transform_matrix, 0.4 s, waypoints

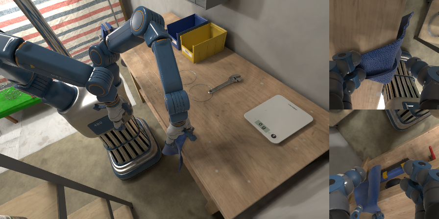R 380 119 106, 0 0 -100, -84 54 0, 50, tips 0 -37 116, 16 35 118, -15 35 117. L 544 290 27, 5 -7 -100, 25 -97 8, 60, tips 0 42 116, 15 -41 118, -15 -39 117. Camera 825 170 642, -58 18 -80, 47 87 -14
right matrix: -0.543 -0.840 -0.002 0.380 -0.840 0.543 -0.001 0.119 0.002 0.001 -1.000 0.106; gripper: 0.050; thumb: 0.000 -0.037 0.116; index: 0.016 0.035 0.118; middle: -0.015 0.035 0.117
left matrix: 0.967 0.249 0.048 0.544 0.252 -0.965 -0.066 0.290 0.030 0.076 -0.997 0.027; gripper: 0.060; thumb: 0.000 0.042 0.116; index: 0.015 -0.041 0.118; middle: -0.015 -0.039 0.117

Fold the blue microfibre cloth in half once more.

right matrix: -0.543 -0.840 -0.003 0.380 -0.840 0.543 -0.002 0.120 0.004 0.001 -1.000 0.105; index: 0.016 0.036 0.118
left matrix: 0.968 0.251 0.021 0.533 0.252 -0.965 -0.074 0.333 0.002 0.077 -0.997 0.023; gripper: 0.064; middle: -0.016 -0.046 0.118
